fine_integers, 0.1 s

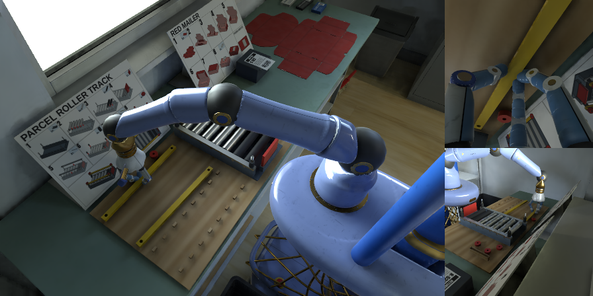R 622 258 28, 0 -1 -100, 100 2 0, 8, tips 0 -26 146, 5 2 146, -5 2 146. Base. Camera 78 549 900, 35 -50 -79, -82 -57 0
62190,25810,2766,21987,22341,-169,845,0,-2575,14619,505,223,14557,-491,226,14575,0,0,0

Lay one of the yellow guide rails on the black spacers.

61829,24955,5234,22374,21955,-174,2418,0,29,13279,-2521,-1421,11745,2541,-1418,11758,6,1,-1
